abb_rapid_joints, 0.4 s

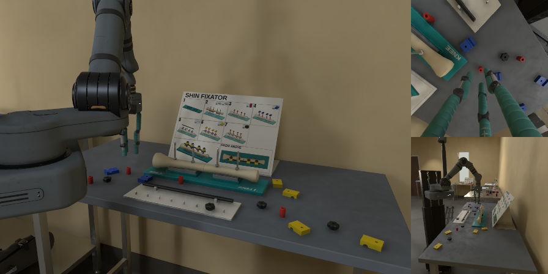R joints -15 -55 35 105 -12 47 -74, 337 385 940, 0 -1 -100, -75 -66 1, 34. Torso joints 799. Base. Camera 109 -679 1273, 43 87 -26, 90 -44 2
MoveAbsJ [-14.7,-55.4,35.0,105.1,-12.5,47.1,-73.6], vmax, fine, tool0;
g_MoveTo 33.9;
Set_torso [799.1];
Set_base [0.0,0.0,0.0];

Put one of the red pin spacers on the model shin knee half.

MoveAbsJ [-14.1,-57.1,38.2,106.6,-10.6,40.9,-70.9], vmax, fine, tool0;
